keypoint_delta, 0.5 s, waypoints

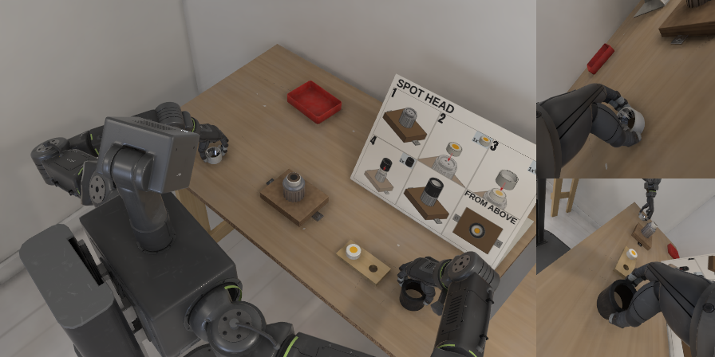R 268 1104 611, 0 100 0, -62 0 78, 49, tips 12 8 105, 19 70 106, 5 69 105, -8 36 47, -18 35 43. L -200 1140 1068, 0 100 0, -84 0 -54, 37, tips 13 -13 104, 20 -62 105, 5 -63 105, -8 -36 47, -18 -35 42. Base. Camera 1156, -3 76 65, 100 5 0

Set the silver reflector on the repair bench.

R500500500490499512509499488t501522497i499489499m501489498r500499500l500500500 L500500500482500489518500511t500512500i500486500m500487500r500501501l500501503 B500500500
